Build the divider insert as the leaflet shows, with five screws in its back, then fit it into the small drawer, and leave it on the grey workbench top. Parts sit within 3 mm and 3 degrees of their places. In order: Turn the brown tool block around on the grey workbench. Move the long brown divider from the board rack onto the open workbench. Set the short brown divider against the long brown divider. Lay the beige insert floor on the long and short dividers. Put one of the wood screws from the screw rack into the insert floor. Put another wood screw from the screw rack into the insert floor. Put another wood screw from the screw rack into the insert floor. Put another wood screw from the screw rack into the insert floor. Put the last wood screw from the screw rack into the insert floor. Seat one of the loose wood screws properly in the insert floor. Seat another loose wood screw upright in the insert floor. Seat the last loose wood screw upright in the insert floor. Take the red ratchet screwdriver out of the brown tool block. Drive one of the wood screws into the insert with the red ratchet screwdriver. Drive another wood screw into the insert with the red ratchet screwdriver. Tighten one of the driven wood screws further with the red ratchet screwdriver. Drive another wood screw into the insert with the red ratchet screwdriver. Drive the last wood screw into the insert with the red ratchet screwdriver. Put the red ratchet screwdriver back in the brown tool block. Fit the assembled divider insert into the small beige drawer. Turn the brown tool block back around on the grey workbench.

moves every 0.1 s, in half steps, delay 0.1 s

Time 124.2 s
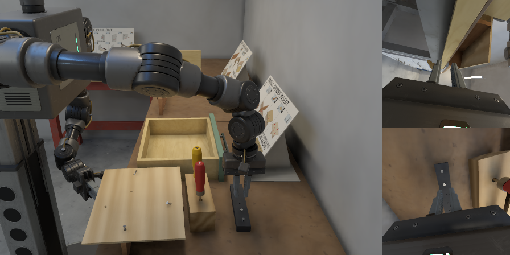C525 R534643440500600501400500493017e480545422 L420669474566500425500400500024e372636581

R500540502e502534514
R500524502
hold
hold
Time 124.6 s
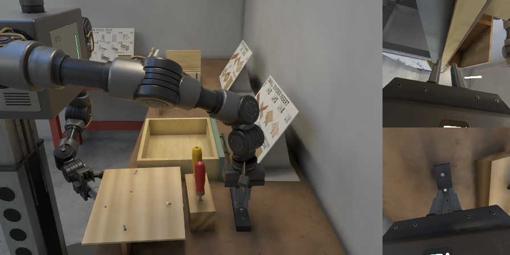C525 R534650440500600500400500493017e480553426 L420669474566500425500400500024e372636581

hold
R502508498
R504516497
R502522500
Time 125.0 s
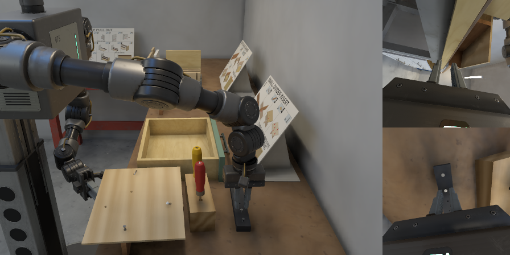C525 R535651440501600500400501493017e480554426 L420669474566500425500400500024e372636581

R502522502
R500514502
hold
hold
